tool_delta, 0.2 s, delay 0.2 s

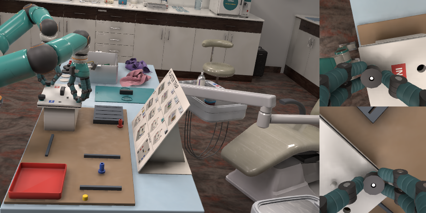R -267 570 1462, 0 100 0, 81 0 -59, 16, tips 0 -18 145, 12 14 146, -12 17 147. L -426 570 1613, -1 100 0, 99 1 -10, 16, tips 0 17 145, 12 -15 146, -12 -16 146. Base. Camera 720, 4 37 93, 99 -10 0

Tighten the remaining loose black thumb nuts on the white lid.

R501500499500500603485t500530484i500478490m500474488 L498499499500501603485t500472485i500521490m500522490 B500500500
